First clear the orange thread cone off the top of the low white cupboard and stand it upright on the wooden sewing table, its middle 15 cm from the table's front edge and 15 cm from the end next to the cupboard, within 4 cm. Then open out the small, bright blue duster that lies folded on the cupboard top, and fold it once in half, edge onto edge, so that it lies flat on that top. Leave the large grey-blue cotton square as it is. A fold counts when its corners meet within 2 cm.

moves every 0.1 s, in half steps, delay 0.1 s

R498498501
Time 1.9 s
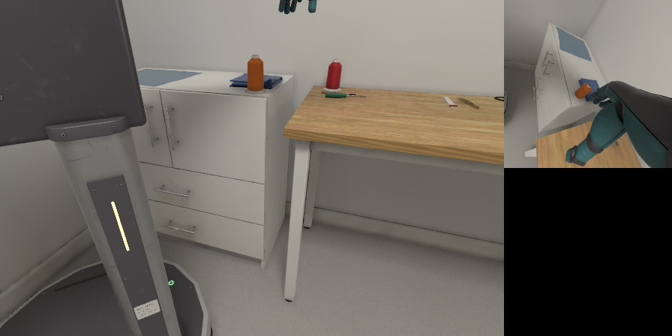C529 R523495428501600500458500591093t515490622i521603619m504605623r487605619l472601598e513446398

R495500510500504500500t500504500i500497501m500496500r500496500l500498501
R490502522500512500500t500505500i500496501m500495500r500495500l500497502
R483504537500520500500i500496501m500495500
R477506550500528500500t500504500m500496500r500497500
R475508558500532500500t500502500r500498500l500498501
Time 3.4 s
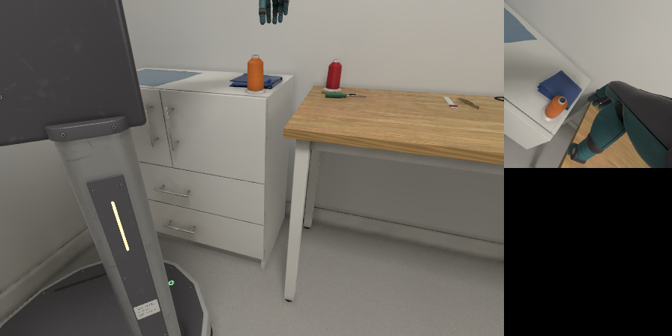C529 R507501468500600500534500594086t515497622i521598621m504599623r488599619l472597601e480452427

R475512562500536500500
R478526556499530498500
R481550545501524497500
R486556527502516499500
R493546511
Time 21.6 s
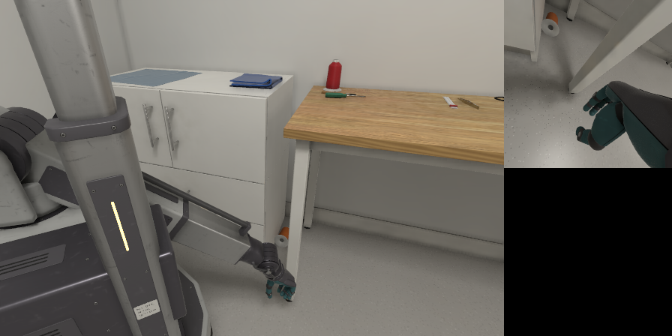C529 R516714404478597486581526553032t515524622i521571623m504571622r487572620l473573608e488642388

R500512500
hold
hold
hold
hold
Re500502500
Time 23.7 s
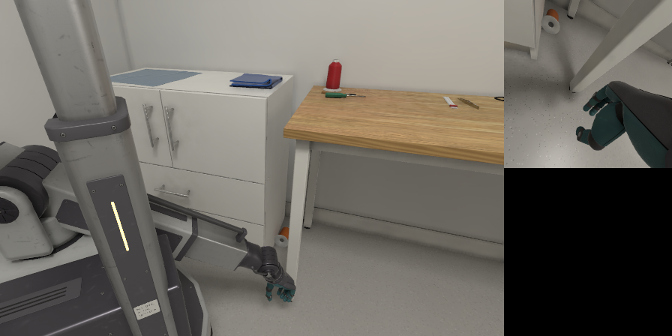C529 R516716404478597486581526553032t515524622i521571623m504571622r487572620l473573608e487646388

Re498504501
Re499506498
Re499506498
Re499504498
Re497506499
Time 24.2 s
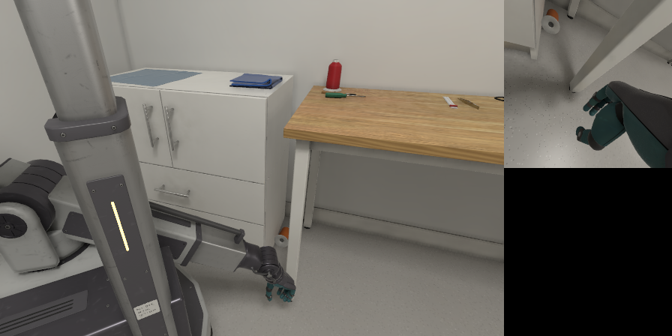C529 R516716404478597486581526553032t515524622i521571623m504571622r487572620l473573608e486647388

Re497506499
Re499504498
Re499506498
Re498508497
Re497506499
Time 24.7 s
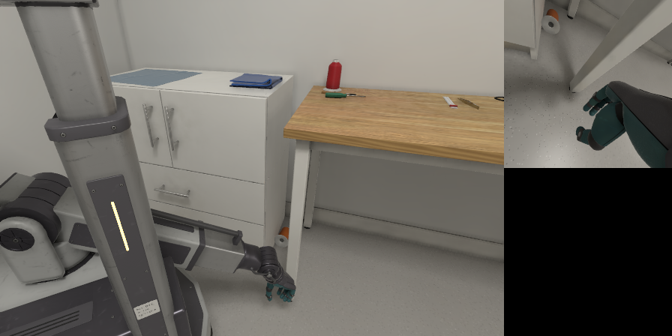C529 R516716404478597486581526553032t515524622i521571623m504571622r487572620l473573608e485648388

Re499504498
Re499506498
Re497508499
Re497506499
Re500504500
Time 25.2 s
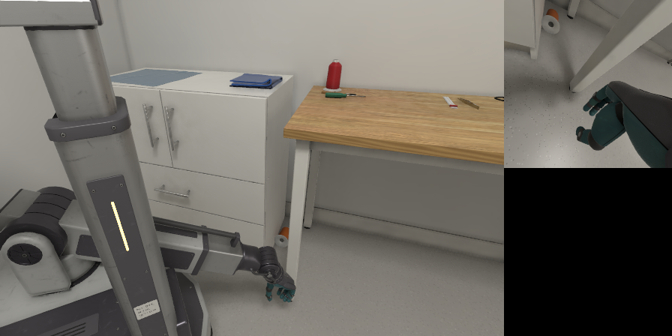C529 R516715404478597486581526553032t515524622i521571623m504571622r487572620l473573608e485649388

Re497508499
Re498508497
Re499506498
Re497508499
Re499506498
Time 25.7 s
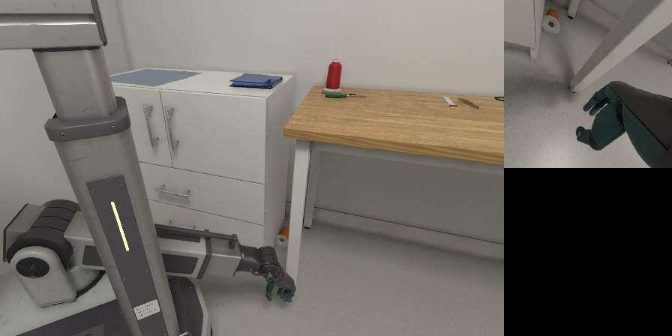C529 R516716404478597486581526553032t515524622i521571623m504571622r487572620l473573608e484651387

Re497508499
Re499508498
Re497508499
R500500500e497508499
Re499506498
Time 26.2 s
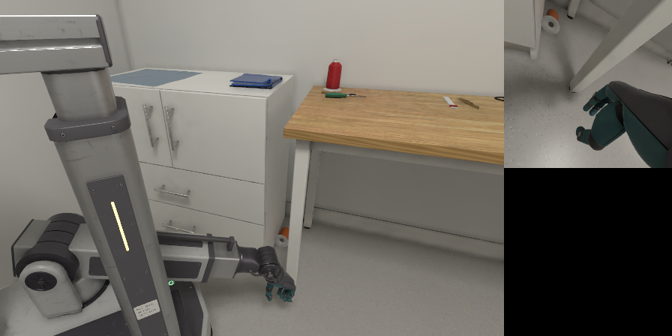C529 R516715404478597486581526552032t515524622i521571623m504571622r487572620l473573608e484652387

Re499506498
Re499506498
R498500501
hold
R500500500e500502500
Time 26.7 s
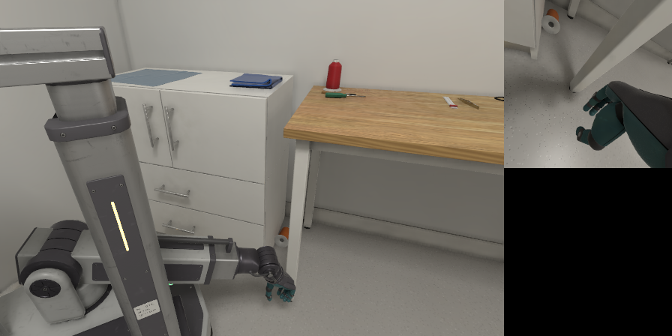C529 R516716404478597486581526553032t515524622i521571623m504571622r487572620l473573608e483653387

hold
hold
hold
R494504509498492497500t500501500i500501500r500499500l500499500
R484506517496486493500i500502500m500501500
R479508523496480490500t501506499i500499500m500499500
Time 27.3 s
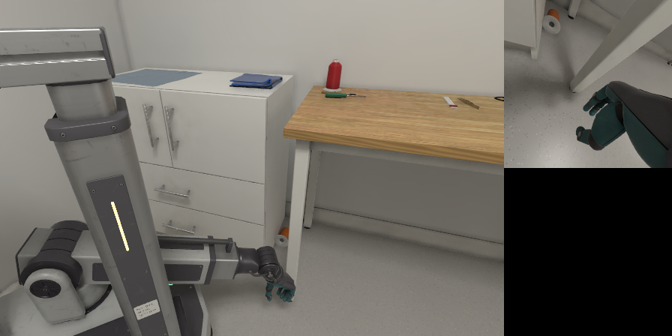C529 R516716405480597484579525555032t515525622i521572623m504571622r487571620l473573608e481654389

R478508525496478490500t500501500i500501500m500499500
R477510528495476489500m500501500
R479510527497476488500t500505499i500499500m500499500
R479510527498476489500t500498500i500501500
R482508528498476489500i500498500
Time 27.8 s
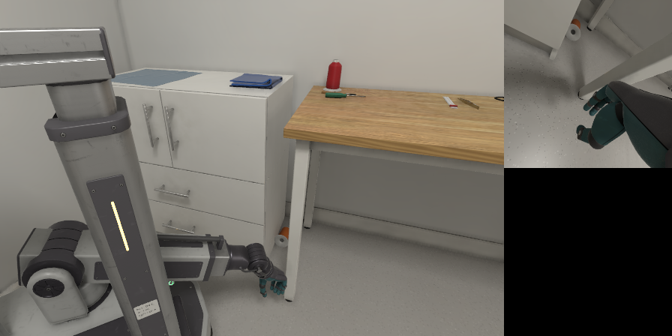C529 R510719412494597478568520570028t515529621i521572623m504571622r487571620l473572608e474656394

R485508528497476488500
R487510529497476488500
R493510530499478487500
R496508531499478487500
R499508533499476487500
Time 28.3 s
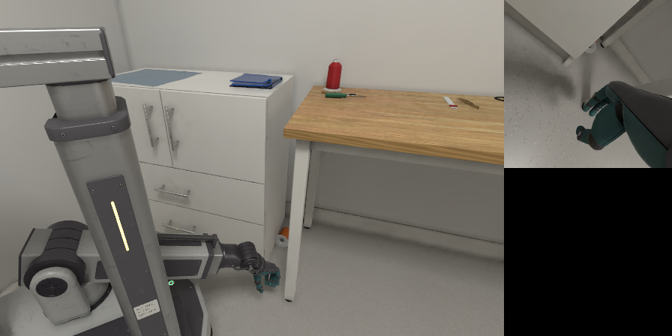C529 R508721420511596476554515583030t515525622i521570623m504570622r487571620l473572608e469659398

R504508533502476487500
R508508532502478487500
R514508534501478486500
R518508536502478485500
R520506537502478485500
